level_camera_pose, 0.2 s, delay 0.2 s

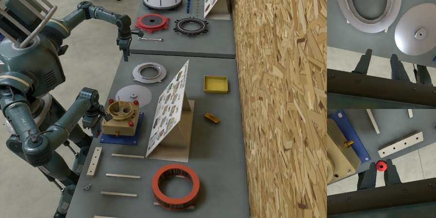R -301 1062 986, 0 100 0, -30 0 -95, 23. L -212 1037 1526, 0 100 0, -11 0 -99, 43. Base. Camera 2019, -1 68 73, 100 1 0
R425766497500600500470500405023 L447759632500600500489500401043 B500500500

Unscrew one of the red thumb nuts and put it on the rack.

R424767491500600500444500417000
